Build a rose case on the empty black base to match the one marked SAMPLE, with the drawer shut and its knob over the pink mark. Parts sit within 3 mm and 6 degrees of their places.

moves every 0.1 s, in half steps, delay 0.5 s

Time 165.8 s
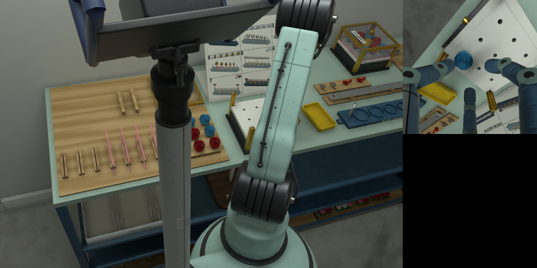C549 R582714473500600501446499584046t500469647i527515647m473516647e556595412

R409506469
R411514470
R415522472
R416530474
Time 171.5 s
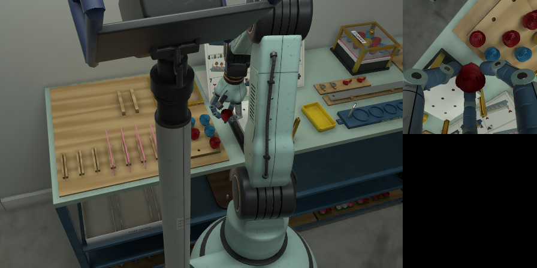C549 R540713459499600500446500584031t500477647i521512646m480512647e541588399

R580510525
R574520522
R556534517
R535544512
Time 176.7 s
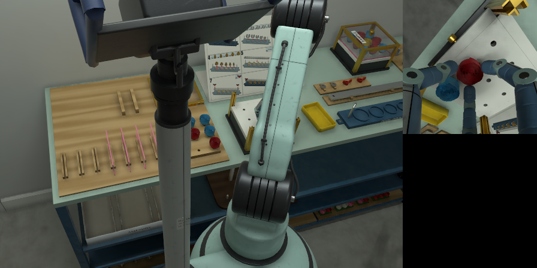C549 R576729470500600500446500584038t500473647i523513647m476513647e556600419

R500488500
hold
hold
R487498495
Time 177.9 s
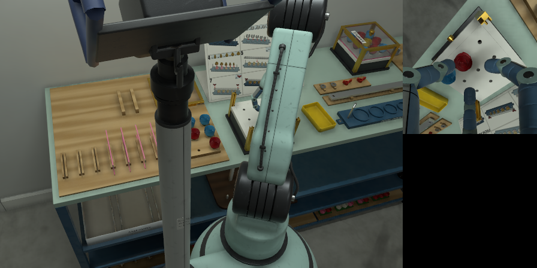C549 R568714468500600500446500584046t500469647i527515647m473515647e550592407

R423540475
R433554477
R440560479
R455564484
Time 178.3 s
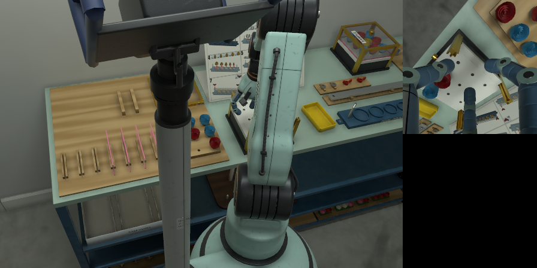C549 R549715462501600500446500584046t500469647i527515647m473515647e544589402

R471560489
R485550495
R494536500
R499518501
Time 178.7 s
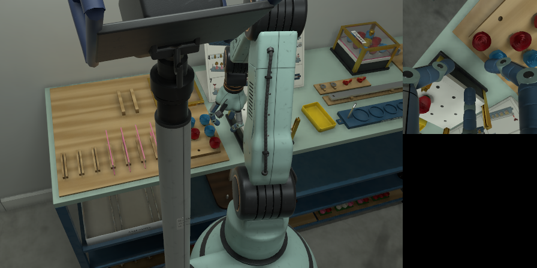C549 R536724457501600500446500584046t500469647i527515647m473515647e540590405

hold
hold
R499510499
R499522499
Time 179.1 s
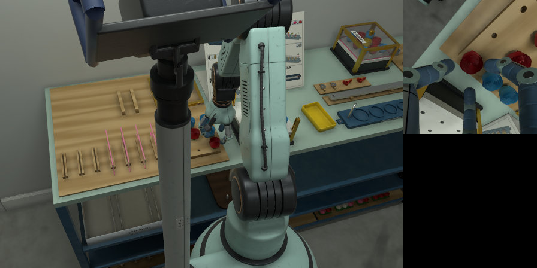C549 R530736455500600500446500584046t500469647i527515647m473515647e536596413

R500528500
R500526500
R500526500
R499524501
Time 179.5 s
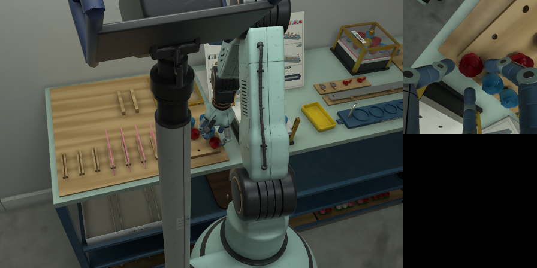C549 R530737455500600500446500584046t500469647i527515647m473515647e535597415

R499514501
R500504500
hold
hold
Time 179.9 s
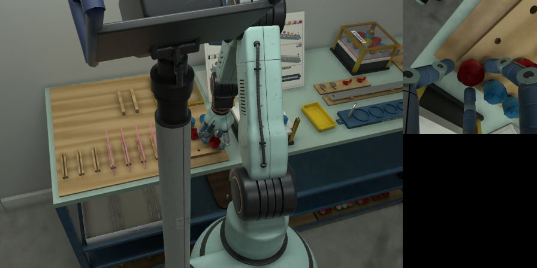C549 R530743455500600500446500584046t500469647i527515647m473515647e535600419

Rt500505500i495498500m505497500
hold
Rt500505500i495498500
Rt500505500i496497500m505497500
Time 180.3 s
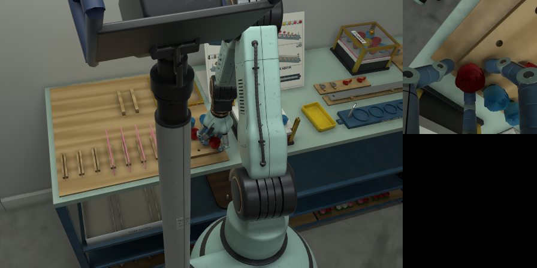C549 R530746455500600500446500584046t500469647i527515647m473515647e534603422

Rt500505500i496497500m505497500
Rt500505500i496497500m505497500
Rt500502499i497498498m503498498
Rt500505497i493496496m507496496
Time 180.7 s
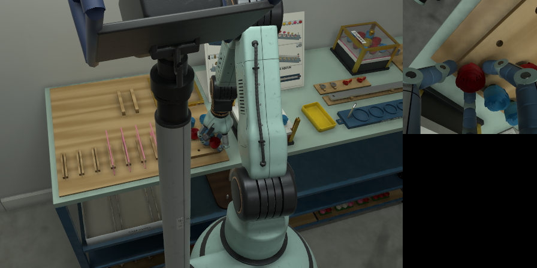C549 R530746455500600500446500584038t500473647i523514647m477513647e534603422

Rt500506497i491495495m509495495
hold
Ri492496497
hold
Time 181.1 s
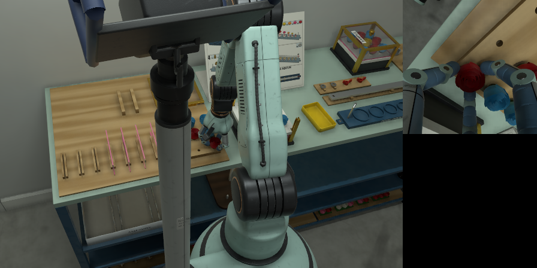C549 R530745455500600500446500584032t500476647i521512647m479512648e534602422

hold
hold
hold
hold
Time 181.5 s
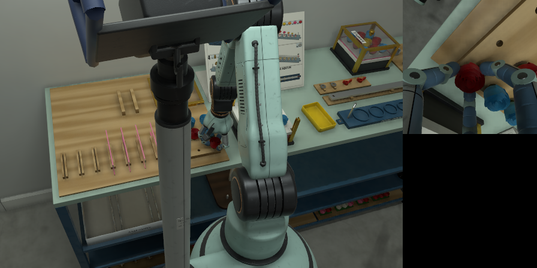C549 R530746455500600500446500584031t500477646i520512646m480511646e534603422

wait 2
R500490500
R500480500
R500476500
R500478500
R501474501
R503468500
R506454503
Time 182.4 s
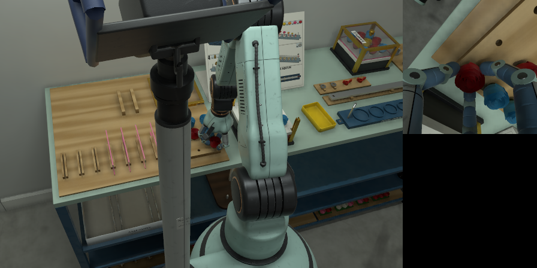C549 R530744455500600500446500584031t500477646i520512646m480511646e534602421

R508442506500498500500
R512438508500490500500
R517444509500480500500
R518456511499474499500
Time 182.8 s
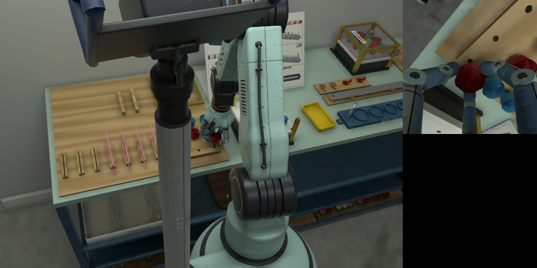C549 R530738455500600500446500584031t500477646i520512646m480511646e535599417

R519464512499470499500
R523468514500470500500
R526474514500470500500
R530478516500470500500
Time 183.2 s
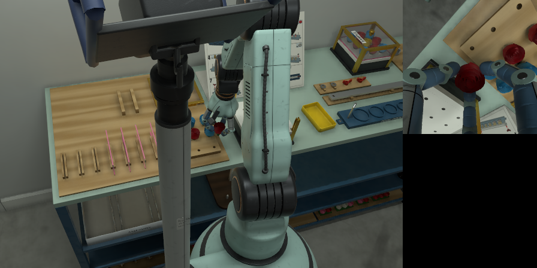C549 R532726456500600500442499581031t500477646i520512646m480511646e537593408

R533480519500470500500
R539484522499474499500
R548486526499478499500
R564488534500486500500
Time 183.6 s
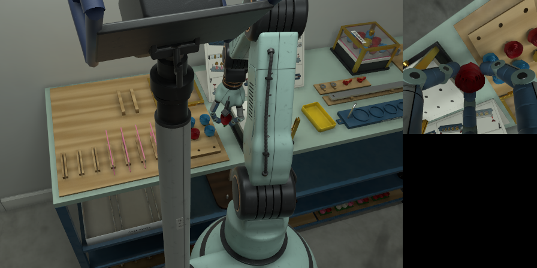C549 R538718459500600500423500564031t500477646i520512646m480511646e540589403

R574490543
R580492543
R580490543
R582492542
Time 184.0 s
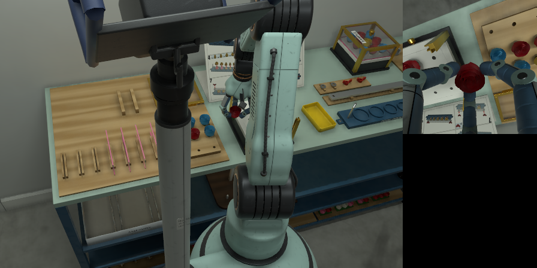C549 R545714463500600500413500549031t500477646i520512646m480511646e542589403

R580496540
R579506542
R573518542
R555534534
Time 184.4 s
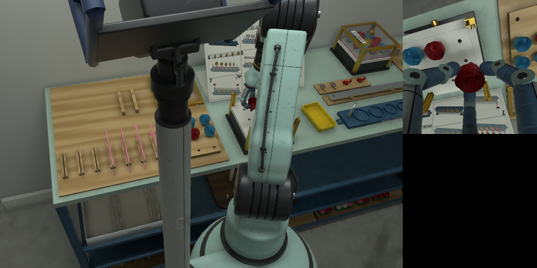C549 R561712473499600500411499546031t500477646i520512646m480511646e547592408

R533544521
R515544511
R503538503
R500522500
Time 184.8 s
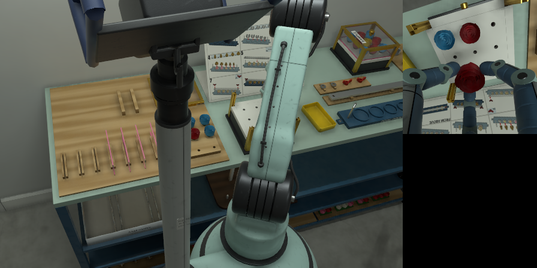C549 R578712482499600500411499546031t500477646i520512646m480511646e554597415

hold
hold
hold
R497512500
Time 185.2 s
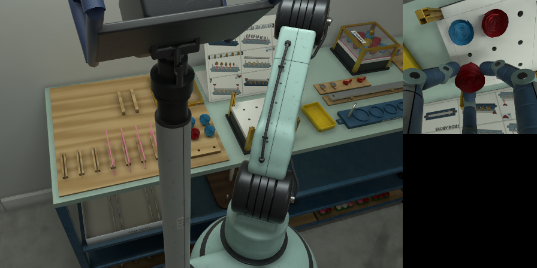C549 R584721486499600500411500546031t500477646i520512646m480511646e560604423

R497524500
R500530500
R500528500501500499500
R500518500
hold
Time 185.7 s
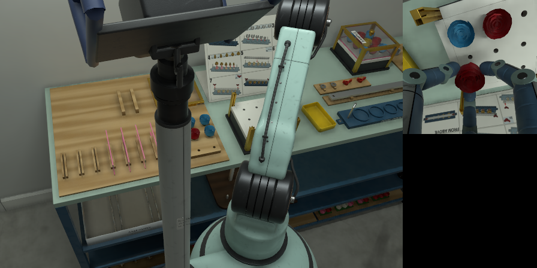C549 R584723486500600500411500546031t500477646i520512646m480511646e560605424

hold
hold
R500502500
R500506500
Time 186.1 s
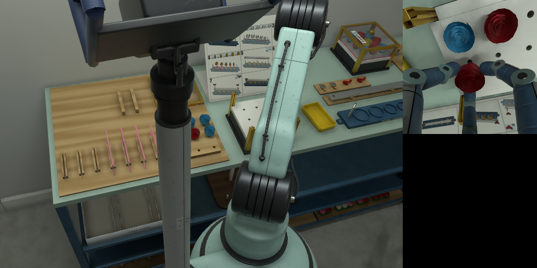C549 R584729486500600500411500546031t500477646i520512646m480511646e561607427

R500510500
R500512500
R500512500
R500512500
R500510500
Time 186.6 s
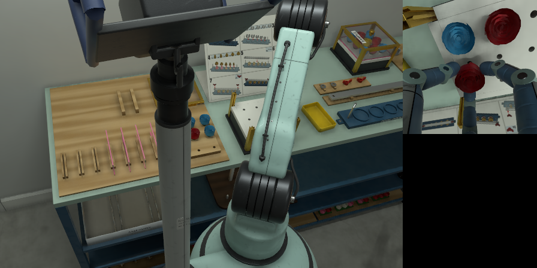C549 R584730486500600501411500546031t500477646i520512646m480511646e561607427

R501510499
R501508499
hold
R500500500
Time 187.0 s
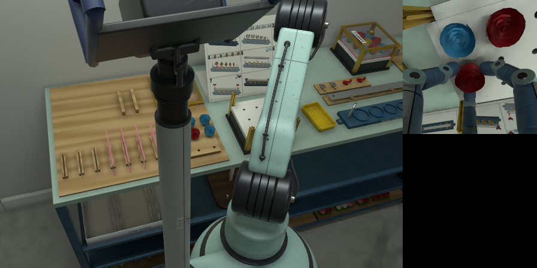C549 R584732486500600501411500546031t500477646i520512646m480511646e561609428

hold
hold
hold
hold
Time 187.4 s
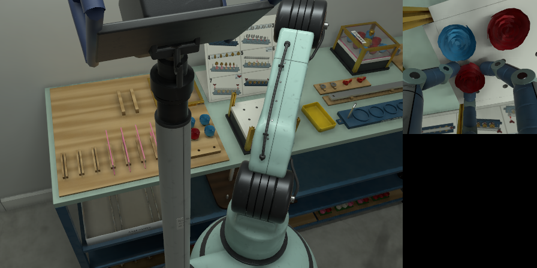C549 R584734486500600501411500546030t500477646i520512646m480511646e561610429

hold
Ri494497498m506497498
Rt500502499i497499499m502499499
Rt500499500i501500500m499500500
Rt500497500i503501500m498501500
Rt500497500i503501500m498501500
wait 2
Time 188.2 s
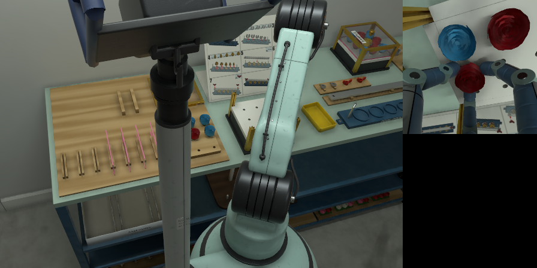C549 R584734486500600501411500546031t500477646i520512646m480511646e561610429

Rt500499500m499501500
R500498500t500504500i496498500m504498500
R500488500
R499476499t500498500i501501500m498501500
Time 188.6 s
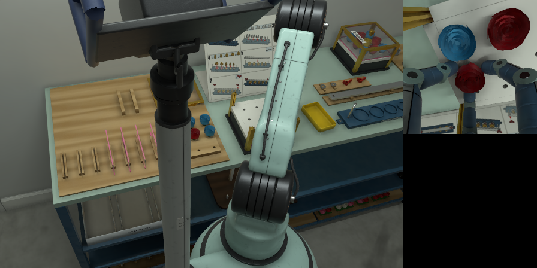C549 R584734486500600501411500546036t500474646i523513646m478512646e561610429

R499468499i503502500
R500468500t500495500i504503500m495503500
R501460501m497502500
R500450500t500497500i503502500m497502500
R500446500
R500450500t500499500
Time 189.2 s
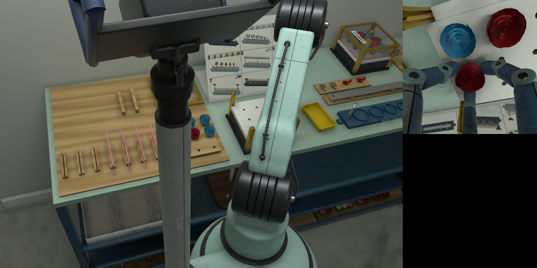C549 R584731486500600501411500546034t500475646i522512647m479512647e561608427

R501468501
R501490499
hold
R500500500
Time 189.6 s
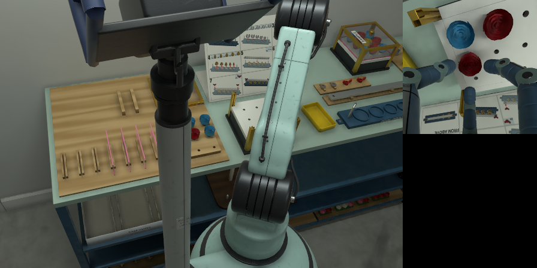C549 R584722486500600501411500546044t500470646i526515647m474515647e560604423

hold
R486498499
R470496497
R451496496499500501500
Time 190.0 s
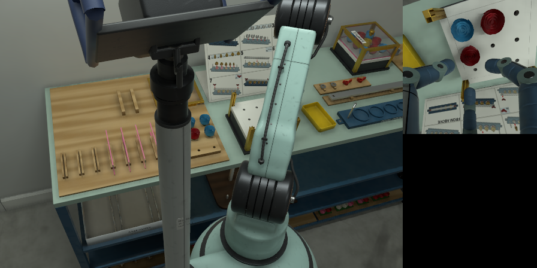C549 R584715486500600501411500546047t500469646i527516647m473515647e559601420

R434496493
R415496490
R406496489
R403496488
R404496490
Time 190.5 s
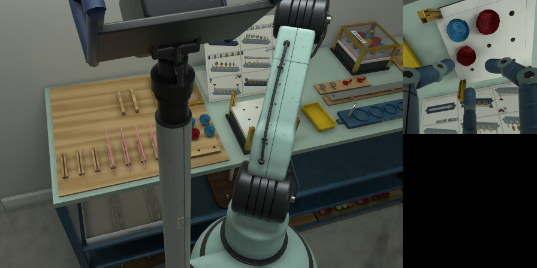C549 R581715486500600501411500546047t500469646i527516647m473516647e557600420

R403500488499500501500
R402502484
R403504486
R404508487
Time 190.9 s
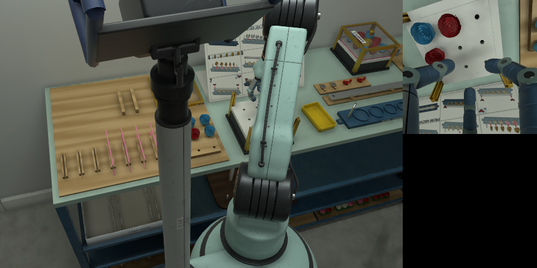C549 R564714483500600500411500546047t500469646i527516647m473516647e550597417

R401514487
R404520487
R407528487
R411534489
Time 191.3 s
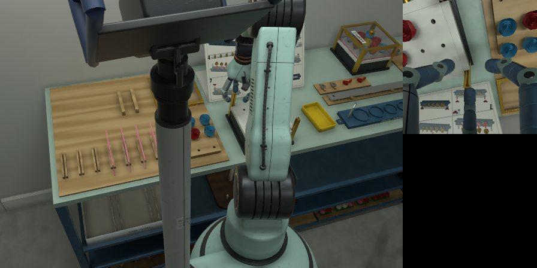C549 R540714480500600500411500546047t500469646i527516647m473516647e540595413

R414540492
R418550491
R434554493
R451556493
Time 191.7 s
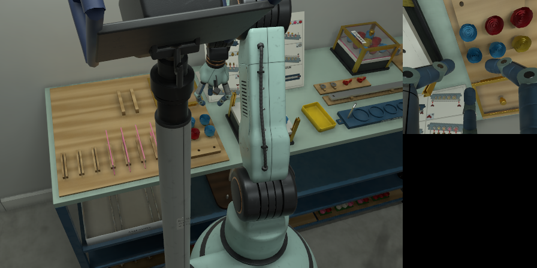C549 R522717477500600500411500546047t500469646i527516647m473516647e534596414

R469548496
R485536498
R493520498
hold
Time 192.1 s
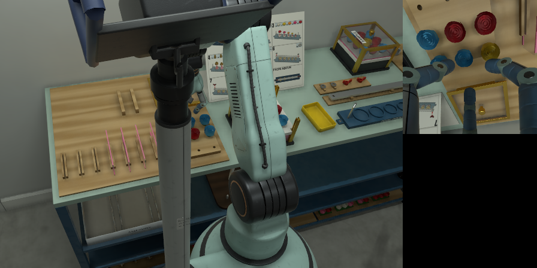C549 R503726474500600499411501546047t500469646i527516647m473516647e525601418

R501502499
hold
hold
hold
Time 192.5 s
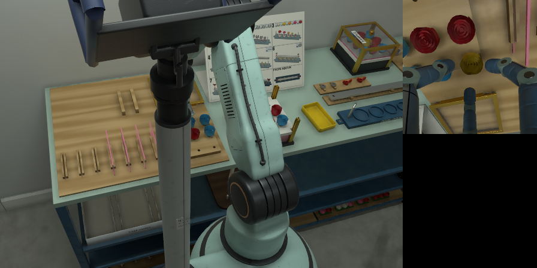C549 R495736473500600499411500546047t500469646i527516647m473516647e520607423

R500510500
R500520500
R500524500
R500524500
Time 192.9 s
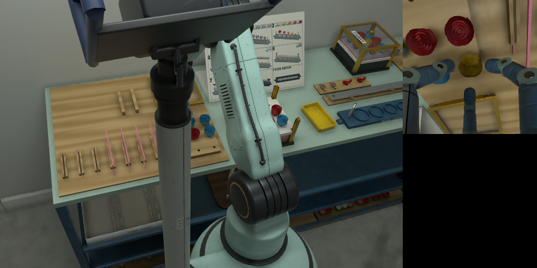C549 R495737473500600500411500546047t500469646i527516647m473516647e519608423

R500526500
R500524500
R500514500
hold
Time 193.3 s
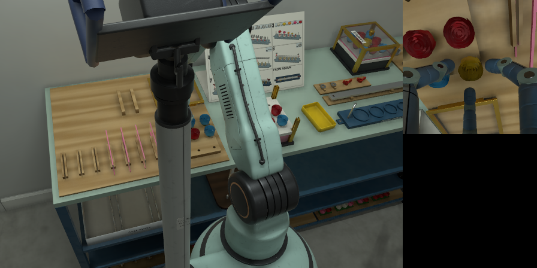C549 R495740473500600499411500546047t500469646i527516647m473516647e519609424

hold
hold
R499500501t500505500i496497500m505497500
hold
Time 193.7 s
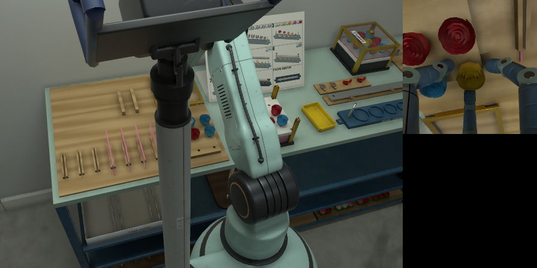C549 R495745473500600499411500546047t500469646i527516647m473516647e518612427

Rt500505500i496497500
Rt500505500i495498500m505497500
Rt500504500i495498500m505497500
Rt500504500i495498500m505497500
Rt500502500i497498499m503498499
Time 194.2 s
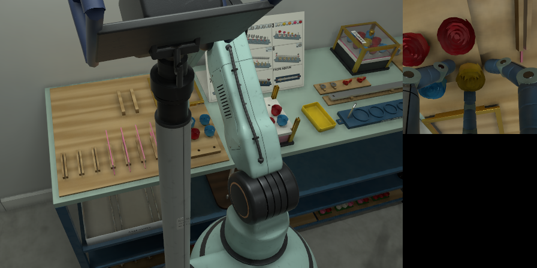C549 R495745473500600499411500546042t500471646i526515647m475514647e518612427

R500502500t500505498i493496497m507496497
Rt500506497i491495495m509495495
Ri492495496
hold
hold
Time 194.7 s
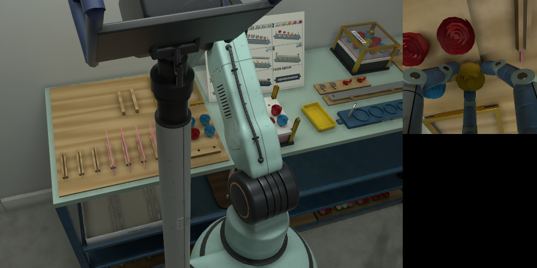C549 R495745473500600500411500546032t500476647i521512647m479512647e518612427

R500490500i492496497m508496497
R500480500
R500478500
R500478500
R500474500
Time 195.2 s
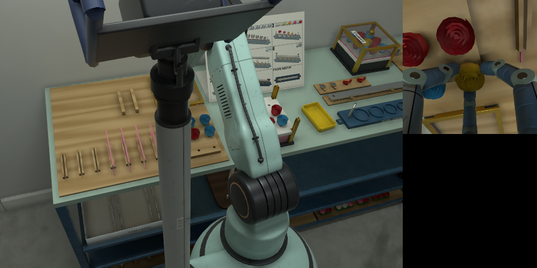C549 R495745473500600499411500546031t500477646i521511646m480511646e517613427

R503468500
R507452502
R513436502
R525426504
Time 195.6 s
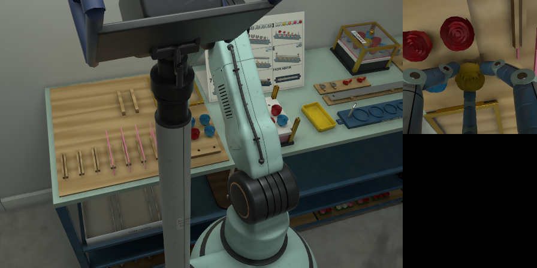C549 R495741473499600500411500546031t500477646i521511646m480511646e518611425

R539426505
R556432505
R571444506
R580464508
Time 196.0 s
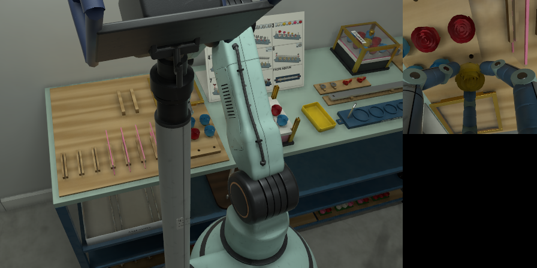C549 R496732474499600500411500546031t500477646i521511646m480511646e520606422

R587480507500500497500
R590488507
R592490508
R592494508
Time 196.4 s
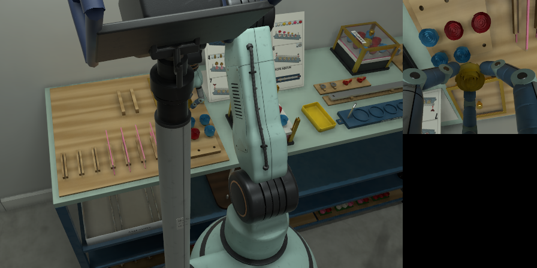C549 R508716475499600500411499546031t500477646i521511646m480511646e529597413

R589496508
R590496510
R593496510
R593498510
